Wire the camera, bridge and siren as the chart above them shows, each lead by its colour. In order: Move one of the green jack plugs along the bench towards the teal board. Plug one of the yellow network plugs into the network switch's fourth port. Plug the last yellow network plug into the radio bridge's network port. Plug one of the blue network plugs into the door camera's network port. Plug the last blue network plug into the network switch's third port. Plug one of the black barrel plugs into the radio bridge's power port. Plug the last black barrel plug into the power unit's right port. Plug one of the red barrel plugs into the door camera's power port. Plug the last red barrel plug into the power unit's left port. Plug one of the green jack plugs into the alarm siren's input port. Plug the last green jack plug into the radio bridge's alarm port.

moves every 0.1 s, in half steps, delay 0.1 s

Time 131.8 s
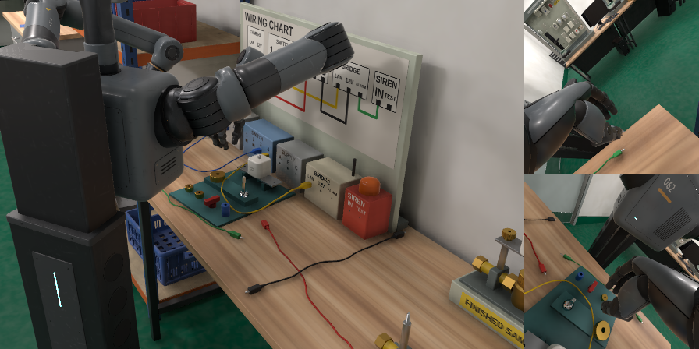C526 R480642585500600500430500428023t517527623i525566624m506566624r487540567e535566536 L408643631499600500590501544024t517474624i525433625m506433625r487460566e357562618

L499500499500498500500
hold
L500500500
B500500499
B500500493
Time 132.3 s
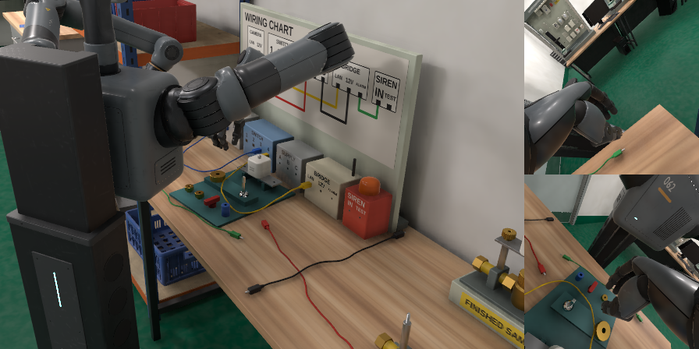C526 R480642585499600500430500429023t517527623i525566624m506566624r487540567e535566536 L407643631499600500590501544024t517474624i525433625m506433625r487460566e357562618

B500500485
B500500476
B500500469
B500500462
R501498499 L501500499500502500500 B500500456
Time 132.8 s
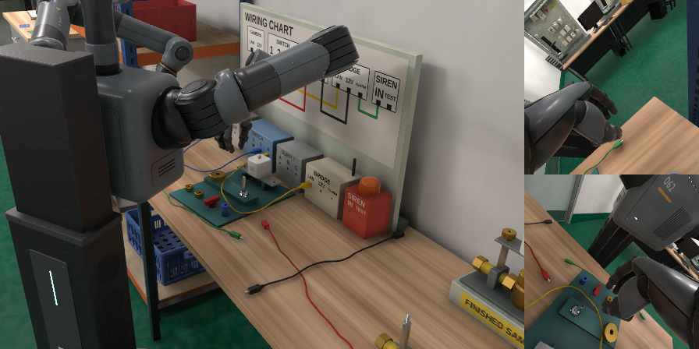C526 R485642580500600500425500434023t517527623i525566624m506566624r487540567e537566528 L417643631499600500593501537024t517474624i525433625m506433625r487460566e364562621

B500500450
B500500444
R501500499 L503498500 B500500439
B500500434
R500500497 B500500429
